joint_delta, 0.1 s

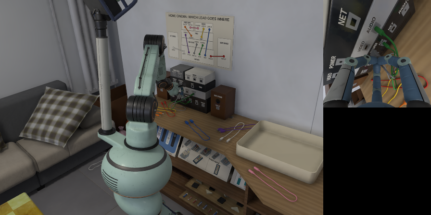R joints -35 43 101 -116 32 -39, 584 297 130, 75 0 -66, -66 0 -75, 0, tips 0 -7 139, 7 4 137, -7 3 137. Torso joints 277. Base. Camera -716 -866 923, 61 65 -45, 70 -71 -7

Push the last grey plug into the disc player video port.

Rt500498498i489495492m511496492 B500500500
